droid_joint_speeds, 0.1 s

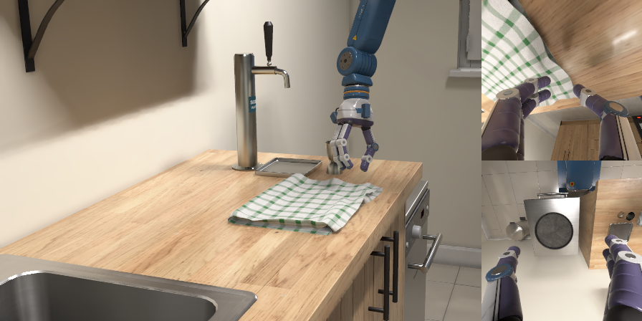R joints 164 1 84 -1 -79 -90, 533 -233 1334, 0 0 -100, 0 100 0, 126, tips 0 -75 146, 12 74 147, -12 74 147. L joints 131 -15 113 -22 -26 86, 457 249 966, -8 35 -93, -60 -76 -24, 34, tips 0 26 146, 12 -25 147, -12 -25 146. Torso joints 838. Camera 76 1709 1340, 40 -88 -23, -91 -41 -4

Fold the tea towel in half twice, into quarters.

[0.00, 0.00, 0.00, 0.00, 0.00, 0.00, 0.00, 0.000, 0.000, 0.000, 0.000, 0.000, 0.000, 0.000, 0.000, 0.000, -0.03, 0.06, -0.09, -0.24, 0.04, 1.15, 0.73, 0.000, 0.000, 0.000, 0.000, 0.000, 0.000, 0.000, 0.000, 0.000, 0.000]
